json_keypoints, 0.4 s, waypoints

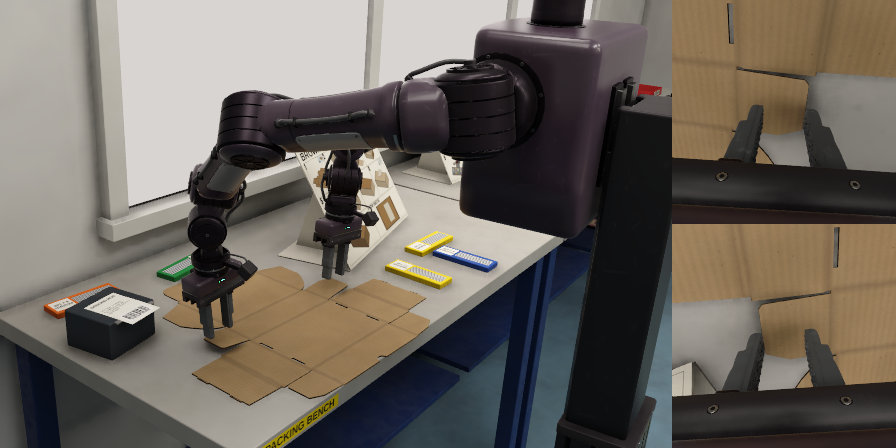R 533 -211 41, 1 11 -99, 11 99 11, 36. L 570 130 42, -1 -11 -99, 11 99 -11, 36. Base. Camera -269 1089 737, 49 -79 -36, -84 -54 4
{"right": {"points": [532.5, -224.3, 160.6, 530.3, -238.4, 38.2, 536.6, -183.1, 44.5]}, "left": {"points": [571.6, 143.0, 161.5, 573.5, 157.8, 39.2, 567.2, 102.5, 45.2]}, "base": [0.0, 0.0, 0.000]}

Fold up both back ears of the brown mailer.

{"right": {"points": [530.3, -237.3, 141.2, 530.5, -235.3, 18.0, 536.5, -181.4, 31.5]}, "left": {"points": [574.1, 155.6, 141.6, 573.5, 154.4, 18.4, 567.5, 100.3, 31.7]}, "base": [0.1, 0.0, 0.000]}
